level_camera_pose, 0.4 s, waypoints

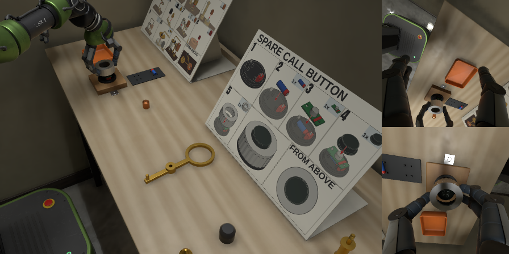R -273 614 943, 0 100 0, -75 0 -67, 51, tips 0 -34 145, 12 34 146, -12 34 147. L -437 565 1092, 0 100 0, 61 0 79, 126, tips 0 75 145, 12 -74 147, -12 -74 147. Base. Camera 683, 0 68 73, 100 0 0
R432653486500600500425500433051t500500500i500500500m500500500 L391641523500600500561500579126t500500500i500500500m500500500 B500500500

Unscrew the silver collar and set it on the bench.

R432650486500600500425500434036t500523494i500482496m500482496 B501500500
